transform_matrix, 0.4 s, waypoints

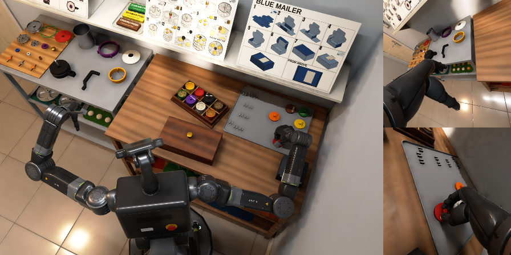R 342 -632 32, 0 0 -100, 99 17 0, 9, tips 15 33 124, 24 57 126, 6 59 125, -10 40 66, -22 39 60. L 479 327 229, 0 0 -100, -100 0 0, 96, tips 15 12 123, 21 -106 124, 4 -106 125, -13 -107 122, -28 -104 102. Base. Camera -338 -150 1471, 49 -3 -87, -11 -99 -3
right matrix: -0.169 0.986 0.001 0.342 0.986 0.169 -0.002 -0.632 -0.002 0.000 -1.000 0.032; gripper: 0.009; thumb: 0.015 0.033 0.124; index: 0.024 0.057 0.126; middle: 0.006 0.059 0.125; ring: -0.010 0.040 0.066; little: -0.022 0.039 0.060
left matrix: 0.000 -1.000 -0.002 0.479 -1.000 0.000 0.000 0.327 0.000 0.002 -1.000 0.229; gripper: 0.096; thumb: 0.015 0.012 0.123; index: 0.021 -0.106 0.124; middle: 0.004 -0.106 0.125; ring: -0.013 -0.107 0.122; little: -0.028 -0.104 0.102
base: 0.000 0.000 0.000

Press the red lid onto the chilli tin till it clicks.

right matrix: -0.169 0.986 0.001 0.341 0.986 0.169 -0.002 -0.632 -0.002 0.001 -1.000 0.032; gripper: 0.000; thumb: 0.016 0.041 0.123; index: 0.023 0.052 0.125; middle: 0.007 0.054 0.124; ring: -0.010 0.041 0.066; little: -0.021 0.039 0.060
left matrix: 0.000 -1.000 -0.002 0.479 -1.000 0.000 -0.002 0.327 0.002 0.002 -1.000 0.229
base: 0.000 0.000 0.001
